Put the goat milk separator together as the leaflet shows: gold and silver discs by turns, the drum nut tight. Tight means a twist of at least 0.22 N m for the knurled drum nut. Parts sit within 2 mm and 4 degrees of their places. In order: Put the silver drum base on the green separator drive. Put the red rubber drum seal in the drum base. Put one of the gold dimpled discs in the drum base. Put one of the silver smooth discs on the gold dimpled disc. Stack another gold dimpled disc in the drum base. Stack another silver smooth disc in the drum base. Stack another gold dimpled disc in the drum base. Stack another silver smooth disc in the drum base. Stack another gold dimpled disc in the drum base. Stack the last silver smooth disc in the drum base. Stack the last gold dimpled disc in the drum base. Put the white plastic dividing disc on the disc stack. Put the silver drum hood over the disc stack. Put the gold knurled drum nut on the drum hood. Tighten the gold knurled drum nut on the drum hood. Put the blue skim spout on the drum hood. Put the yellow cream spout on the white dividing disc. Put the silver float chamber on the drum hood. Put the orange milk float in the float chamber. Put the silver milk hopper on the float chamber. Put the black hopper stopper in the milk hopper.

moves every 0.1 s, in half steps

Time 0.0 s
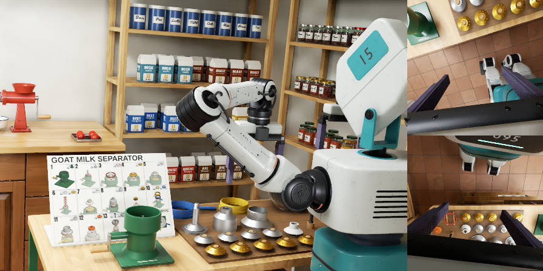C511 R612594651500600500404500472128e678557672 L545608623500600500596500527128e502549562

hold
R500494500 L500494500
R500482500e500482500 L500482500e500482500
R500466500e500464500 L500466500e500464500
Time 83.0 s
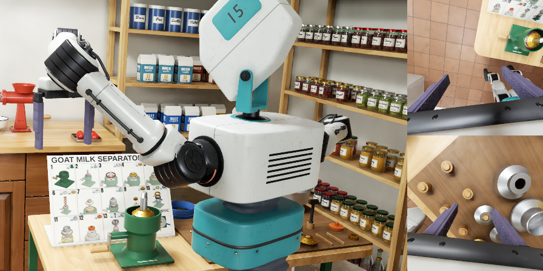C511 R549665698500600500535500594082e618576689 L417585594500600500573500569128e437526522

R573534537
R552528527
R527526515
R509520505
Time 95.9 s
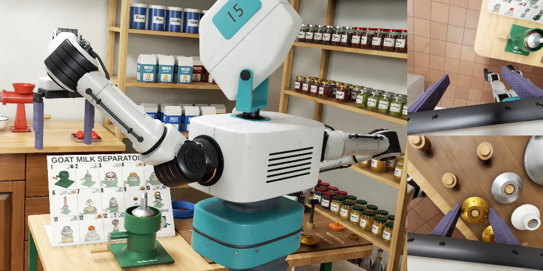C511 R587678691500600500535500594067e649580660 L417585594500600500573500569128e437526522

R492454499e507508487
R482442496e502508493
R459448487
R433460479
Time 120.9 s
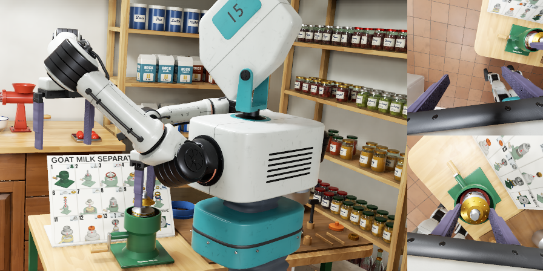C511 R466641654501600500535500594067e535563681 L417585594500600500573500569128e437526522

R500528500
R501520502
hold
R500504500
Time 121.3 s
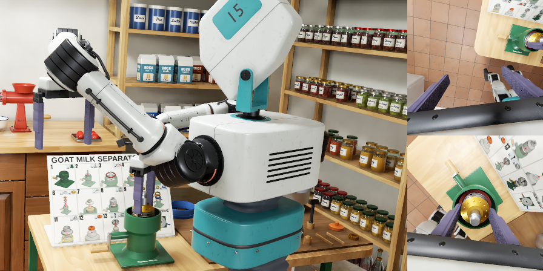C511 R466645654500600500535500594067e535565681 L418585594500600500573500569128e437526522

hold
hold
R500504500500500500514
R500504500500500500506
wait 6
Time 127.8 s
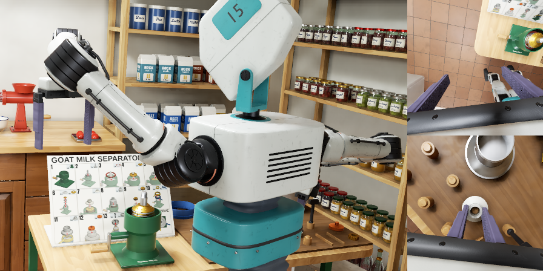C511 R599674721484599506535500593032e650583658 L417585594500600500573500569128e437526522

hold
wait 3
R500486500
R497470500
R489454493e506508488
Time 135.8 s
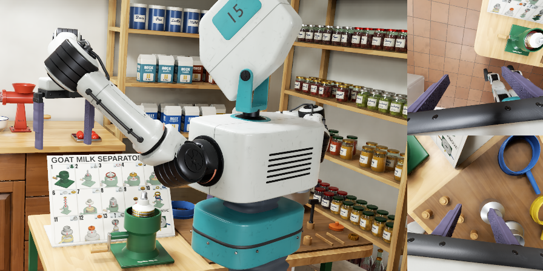C511 R525652713498600500535501594066e599570696 L418585594500600500573500569128e437526522

R560524560499500496500e526510495
R551526549e518508496
R532524531500500497500e509508498
R513522513e498510501
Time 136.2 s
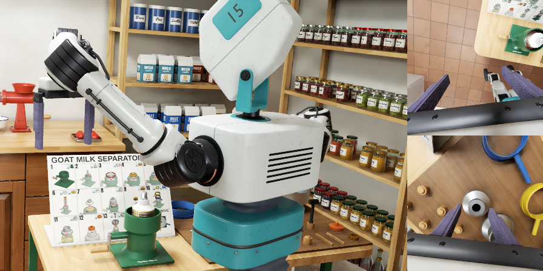C511 R536658723500600499535501594066e603572695 L418585594500600500573500569128e437526522

R502514503e500504500
hold
hold
R499512498
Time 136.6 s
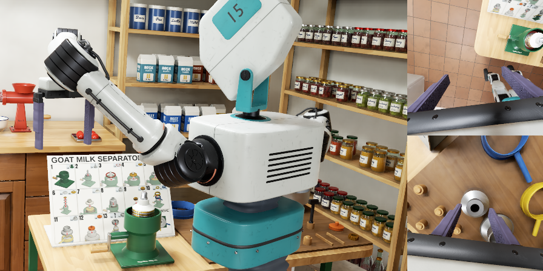C511 R536659724500600499535500594066e603572695 L417585594500600500573500569128e437526522

R499524498
R500530497
R502526499
R500516500
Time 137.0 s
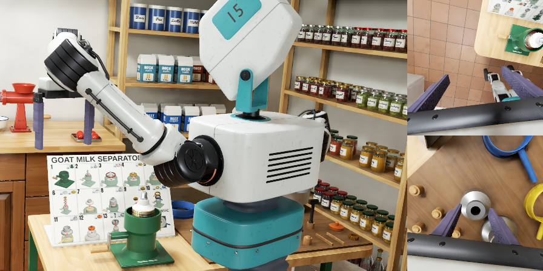C511 R536665723500600499535500594066e602574695 L417585594500600500573500569128e437526522

hold
hold
R500500500502500499460
R500500500500500500460
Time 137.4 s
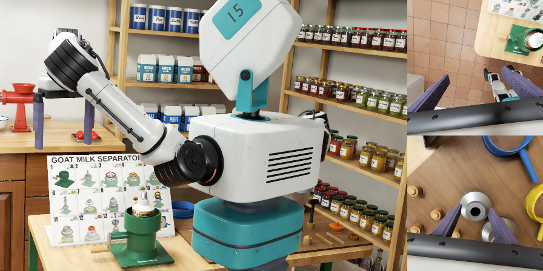C511 R536666723501600500535500594066e601575695 L417585594500600500573500569128e437526522

R500500500500500500460
hold
R499500498500500500460
R500500500500500500490
R500500500500500500490
R500500500500500500490
hold
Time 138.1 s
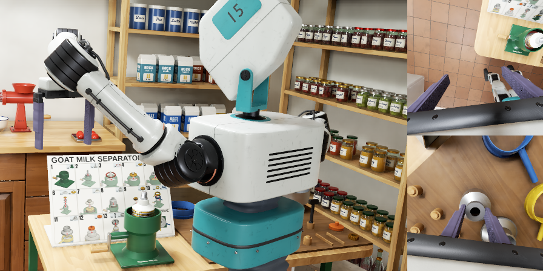C511 R536666724501600500536500593045e601575695 L417585594500600500573500569128e437526522

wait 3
R499488498
R495474494
R479460483
R465454469
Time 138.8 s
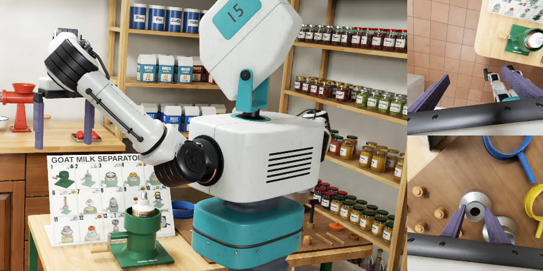C511 R534661722501600500536500593045e601573695 L418585594500600500573500569128e437526522

R450450453
R442448439
R438448434e461474505
R436446436e452470504
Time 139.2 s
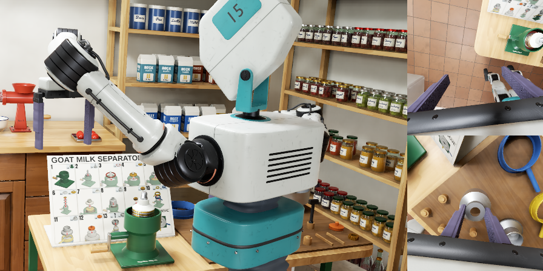C511 R522650710501600500536499593045e595569696 L417585594500600500573500569128e437526522

R436446436e451472503
R436446436e447472501
R435446437e442468498
R432446437
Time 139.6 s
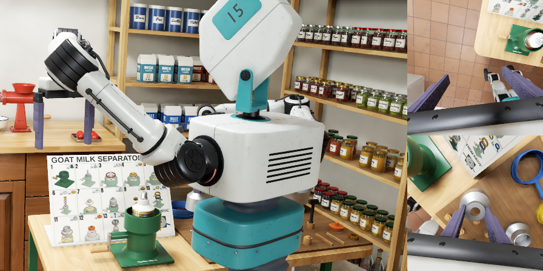C511 R508638695501600500536500593045e582562697 L418585594500600500573500569128e437526522

R432446437
R436448436
R439446439
R437446440
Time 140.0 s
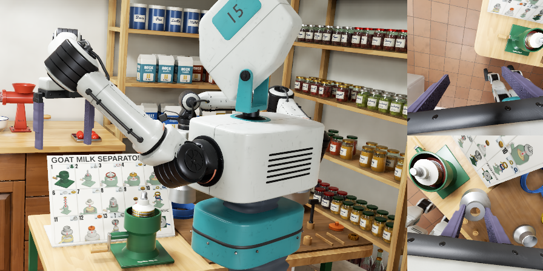C511 R494627681501600500536500593045e568556694 L417585594500600500573500569128e437526522

R434446440
R433448438
R435452437
R436456436e431472458
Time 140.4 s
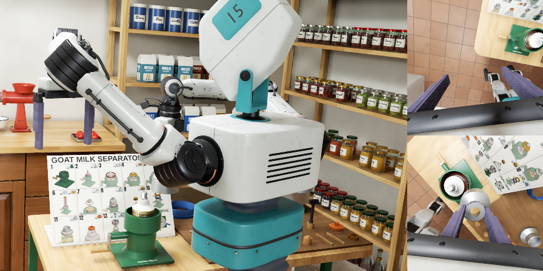C511 R480615668501600500536500593045e552550687 L417585594500600500573500569128e437526522

R438466437e437476456
R444478445
R458502459
R473524475
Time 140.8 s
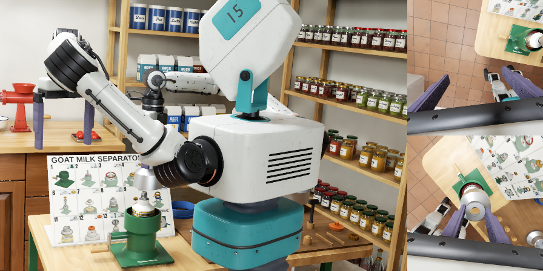C511 R468611655501600500536500593045e539547678 L417585594500600500573500569128e437526522

R487532487
R495526494
R499512498
R500502500
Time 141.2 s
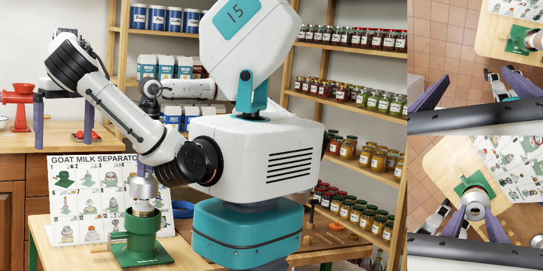C511 R466617654501600500535500593045e537550677 L417585594500600500573500569128e437526522

hold
hold
R503508500
R503520500
R503534500
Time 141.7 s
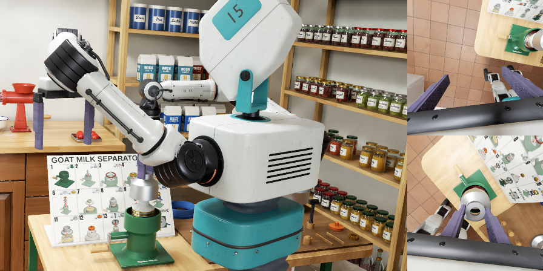C511 R466619654501600500536500593045e537551678 L417585594500600500573500569128e437526522

R502546499
R502554499
R500554500
R500548500
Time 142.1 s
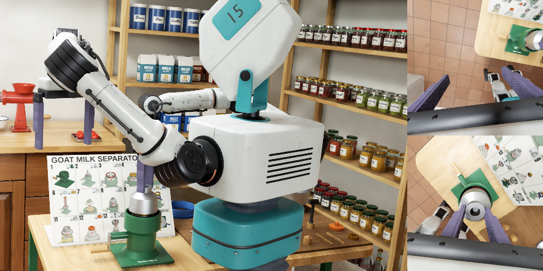C511 R466630654501600500536500593045e536556680 L417585594500600500573500569128e437526522

R500542500
R499530498
R502520499
R500510500
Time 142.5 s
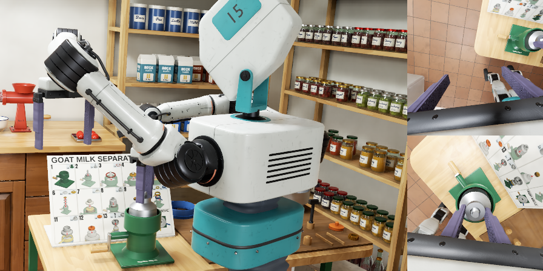C511 R466638654501600500536500593045e536560680 L417585594500600500573500569128e437526522

hold
hold
hold
R502506499500500500516
hold
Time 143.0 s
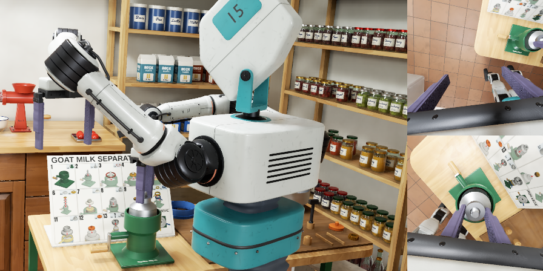C511 R466638654500600500536500593045e536560680 L418585594500600500573500569128e437526522

hold
R502506499499500498500
hold
hold
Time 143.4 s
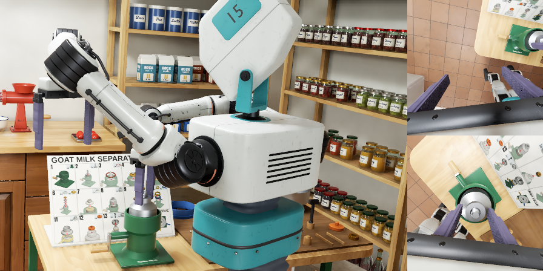C511 R467638654501600499536500593061e536560680 L417585594500600500573500569128e437526522

R500492500
R498480501
R498464501
R501450502
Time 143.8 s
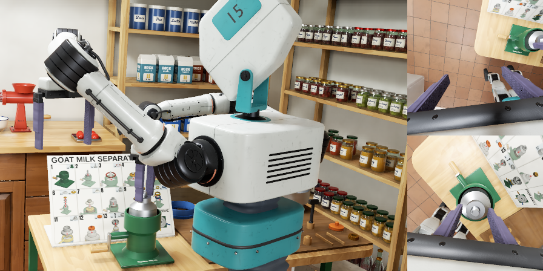C511 R466634654501600499536500593061e536558680 L417585594500600500573500569128e437526522

R512456506500500500495
R530480512500498500500
R555500521500496500500
R577512526500494500505e569494539
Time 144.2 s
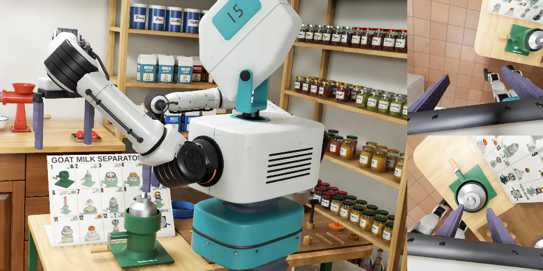C511 R473629656500600500534500594056e543555684 L417585594500600500573500569128e437526522

R593518531499492498500e581498541
R599522534499492498500e589504539
R600526536499492498500
R600528536499492498500
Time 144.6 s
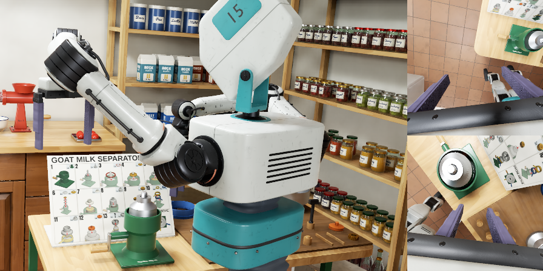C511 R494633664500600500528501596056e563556693 L417585594500600500573500569128e437526522

R599528534500492497500
R599528534500492497500
R599526534502492499500
R597524535502492499500
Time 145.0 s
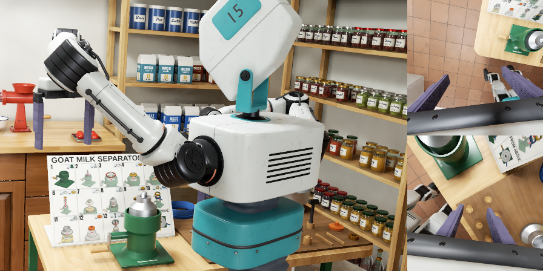C511 R516639672500600500522500597056e586561696 L417585594500600500573500569128e437526522

R597522535499492498500
R600522536499492498500e612522477
R601522537500492497500
R598520537502492499500
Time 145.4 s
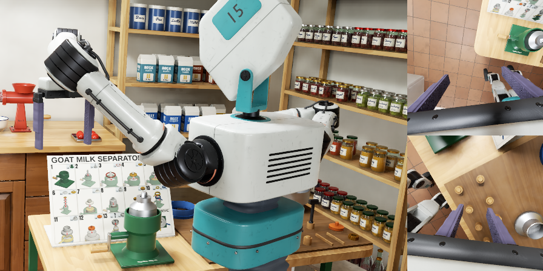C511 R538644680500600500516500599056e611567692 L417585594500600500573500569128e437526522

R600522536502492499500
R601522535500492497500
R600522533499494498500
R600524533499494498500
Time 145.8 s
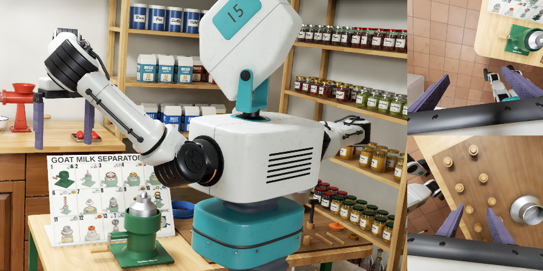C511 R560649688500600499510501599056e634576678 L417585594500600500573500569128e437526522

R601524535502492499500
R601524535502492499500e559536420
R600524536500492497500
R600524536500492497500
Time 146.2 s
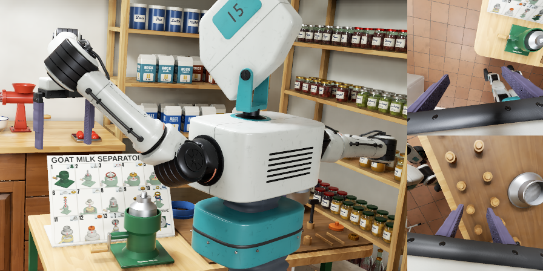C511 R582655695500600499504501600056e648584660 L418585594500600500573500569128e437525522

R603522536502492499500
R603520536502492499500e524518443
R601522535502492499500e517514454
R600524536502492499500e513508462
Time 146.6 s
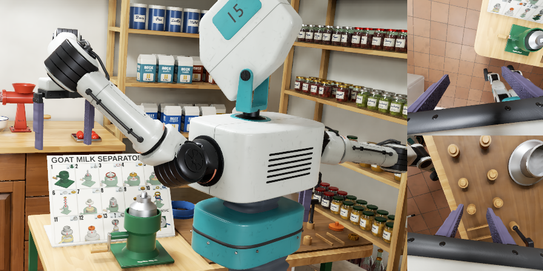C511 R604660703500600500498500600056e654587647 L417585594500600500573500569128e437526522

R600524536502492499500e507506474
R601524535500492497500e505506481
R601524535502492499500
R600524536502492499500
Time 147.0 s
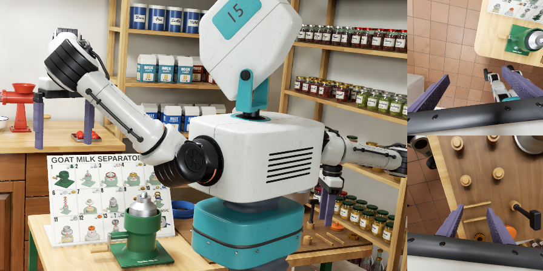C511 R627665711500600500492500600056e656588642 L417585594500600500573500569128e437526522

R599522534502492499500e498502507
R599522534502492499500e496506511
R592522532502492499500e494504518
R577520526500492497500e493498523
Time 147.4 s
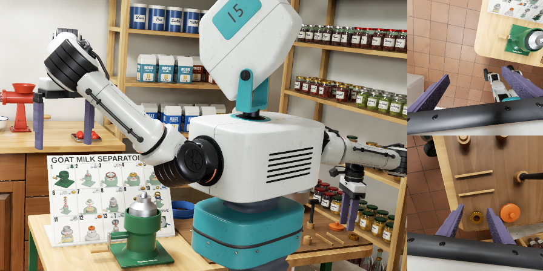C511 R648670718500600500486500599056e655589645 L417585594500600500573500569128e437526522

R553518522e493498521
R528520513502498499500e494506515
R508516507e497504505
hold
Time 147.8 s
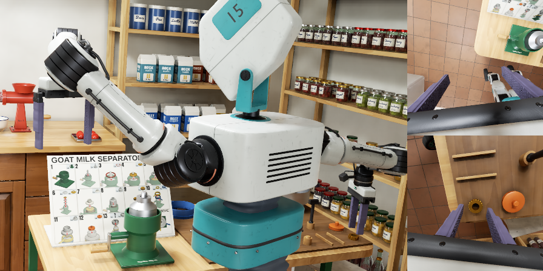C511 R656674721500600500484500599056e653589648 L418585594500600500573500568128e437526522

hold
R500500500
hold
R498508501
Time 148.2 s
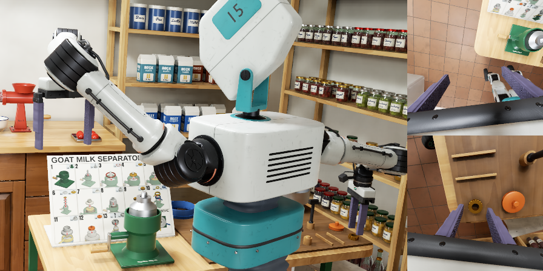C511 R656674721500600500484500599056e653589648 L417585594500600500573500569128e437526522

R494518499
R493526501
R494528499
R497522500
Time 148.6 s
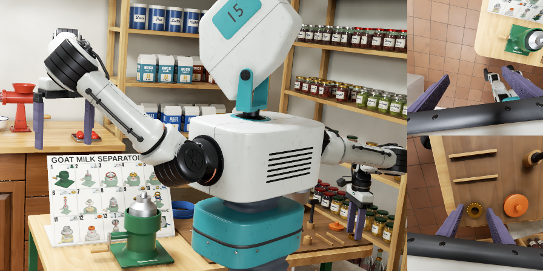C511 R655679721500600500484500599056e653589649 L417585594500600500573500569128e437526522

R500510500
hold
hold
R500500500500500500460
R500500500500500500460
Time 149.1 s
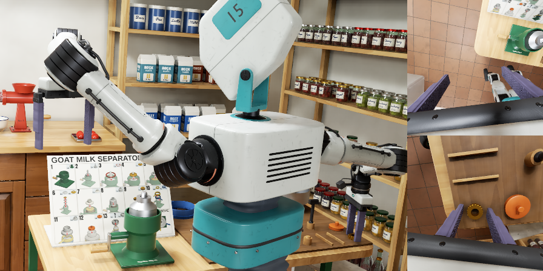C511 R655681721500600500484500599056e653589650 L417585594500600500573500569128e437526522

R500500500500500500460
hold
R500500500500500500460
hold
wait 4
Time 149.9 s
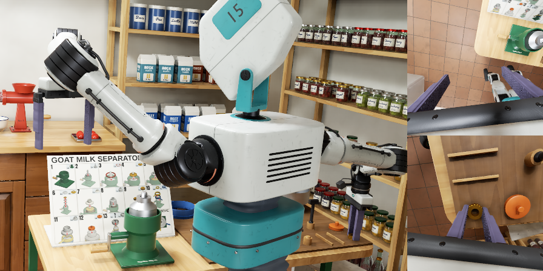C511 R655681721500600500484500599033e653589650 L417585594500600500573500569128e437526522

R498488497
R492478496500498500500
R475476491500490500500e506500488
R456478486499480498500e506500482
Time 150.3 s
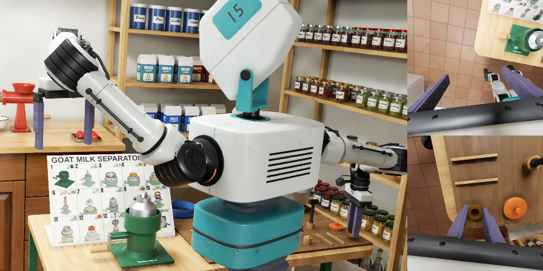C511 R652677720500600500481500598033e654589648 L417585594500600500573500569128e437526522

R433478479500472500500e508494484
R419478472498466501500e506496482
R412476470498462501500e504496489
R411474471498462501500e504494492
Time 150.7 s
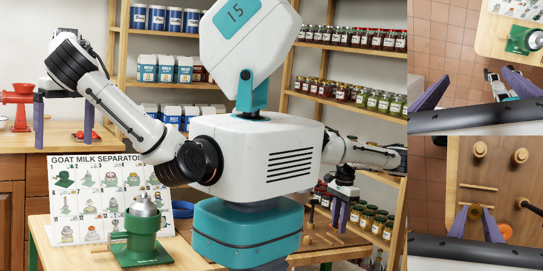C511 R636672715501600501457500590033e655588644 L418585594500600500573500569128e437526522

R411476468498464501500e502494499
R410474470498464501500e499494506
R410476470498462501500e497494512
R411478468498462501500e495492519
